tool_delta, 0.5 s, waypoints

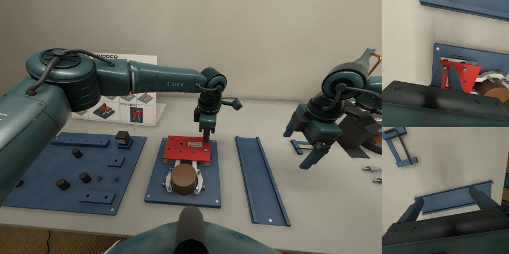R 311 342 287, 0 100 0, -9 0 -100, 110. L 55 385 375, 0 100 0, -15 0 -99, 15. Base. Head 0 42. Camera 1279, 0 67 74, 100 0 0

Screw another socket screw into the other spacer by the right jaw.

R500500500 L500500500500500470485 B500500500 E499500
